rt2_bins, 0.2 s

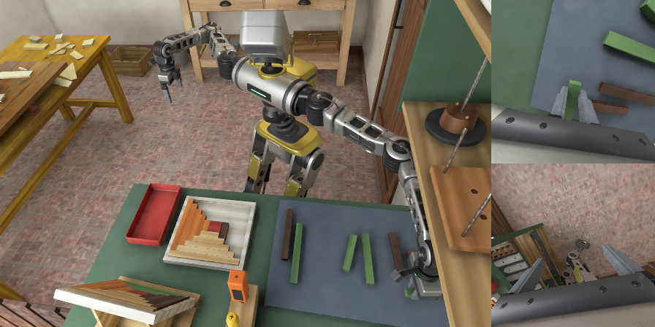R 198 -453 175, 0 0 -100, -87 -50 0, 110. L 262 732 64, -1 0 -100, -74 -68 0, 21. Base. Camera 828 750 1049, -44 -53 -72, -71 70 -8

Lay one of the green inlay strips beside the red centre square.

0 128 128 128 128 128 128 0 140 94 132 129 128 127 228 128 128 128
